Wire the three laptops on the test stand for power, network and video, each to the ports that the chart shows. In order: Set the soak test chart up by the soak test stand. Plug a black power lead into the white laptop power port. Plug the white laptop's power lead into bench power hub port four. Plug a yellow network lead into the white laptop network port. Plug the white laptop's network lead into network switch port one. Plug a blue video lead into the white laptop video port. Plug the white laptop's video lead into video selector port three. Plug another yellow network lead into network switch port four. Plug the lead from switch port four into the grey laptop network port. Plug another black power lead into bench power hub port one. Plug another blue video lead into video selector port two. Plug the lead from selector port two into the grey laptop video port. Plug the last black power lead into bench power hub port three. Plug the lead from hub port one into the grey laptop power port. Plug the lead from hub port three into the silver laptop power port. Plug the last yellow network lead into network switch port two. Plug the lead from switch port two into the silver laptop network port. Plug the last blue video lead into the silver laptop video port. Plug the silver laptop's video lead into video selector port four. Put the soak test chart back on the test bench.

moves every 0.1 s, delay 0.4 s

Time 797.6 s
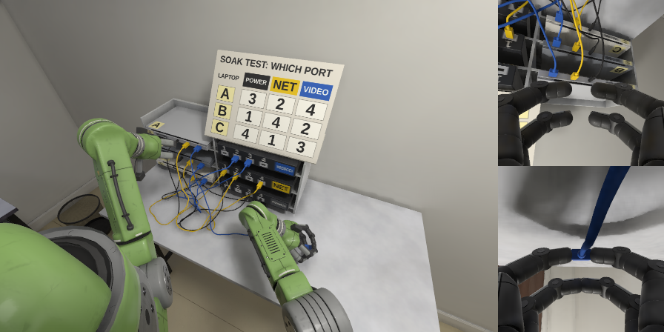C541 R553674341579561496505501600015t519485630i518516630m482505629r482495629e529617273 L430604388506566575400500508018t518517630i518483630m482484631r482517631e448616288 E525541

R491488503500493500500t500508495i500487494m500490494r500510494
R482479508500487501500
R474473512500482501500
R469468514500479500500
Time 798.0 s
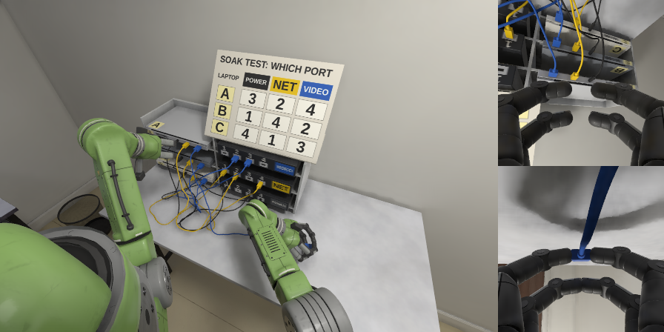C541 R553672341579561495505501600015t518485631i518516630m482506630r482495629e529616274 L430604388506566575400500508018t518517630i518483630m482484631r482517631e448615288 E525541

R467465514500477500500
R466463515500476501500
R466463515500476501500t500509494i500486493m500488492r500511493
R466463515500477500500t500509495i500487494m500489493r500510494
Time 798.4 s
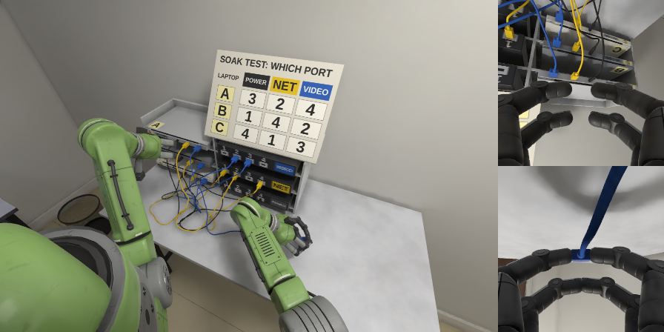C541 R547666345578562506491501600015t518485631i518516630m482506630r482495629e527617269 L430604388506566575400500508018t518517630i518483630m482484631r482517631e448615288 E525541

R465464515500477500500t501509494i500486493r500511493
R464463515500476501500t501508495i500487494r500510494
R464464514500476501500t500509494i500486493r500511493
R465463514500476501500t500511493i500483491m500486490r500513491
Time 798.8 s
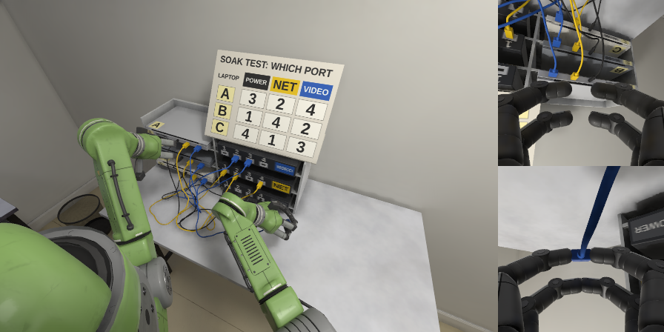C541 R530649353570563535454501589015t518485631i518516630m482506630r482495629e524617264 L430604388506566575400500508018t518517630i518483630m482484631r482517631e448615288 E525541

R467465516500477500500t500513492i500481489m500484488r500516489
R476474520500481500500t500514491i500479488m500482487r500518488
R487486524501485500500t499516490i500476486m500480485r500520486
R500500528502491500500t499517488i500474483m500478482r500522483
